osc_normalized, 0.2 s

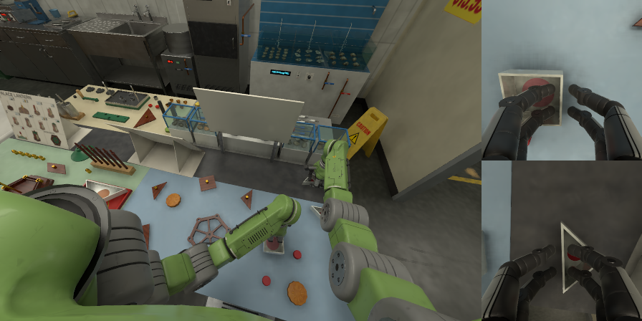R 633 -246 888, 0 0 -100, 97 22 0, 16, tips 18 -16 146, 18 16 147, -18 16 147, -18 -16 147. L 340 -71 885, 0 0 -100, 99 14 0, 18, tips 18 16 147, 18 -17 146, -18 -17 147, -18 17 147. Base. Camera 107 16 1656, 59 15 -79, 24 -97 0

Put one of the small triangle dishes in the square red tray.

[-0.002, 0.001, -0.023, 0.000, 0.000, 0.000, 0.76, 0.000, 0.000, 0.000, 0.000, 0.000, 0.000, 0.000, 0.000, 0.000, 0.000, 0.000, 0.000, 0.004, 0.001, -0.025, 0.000, 0.000, 0.000, 0.71, 0.000, 0.000, 0.000, 0.000, 0.000, 0.000, 0.000, 0.000, 0.000, 0.000, 0.000, 0.000, 0.000, 0.000, 0.000]
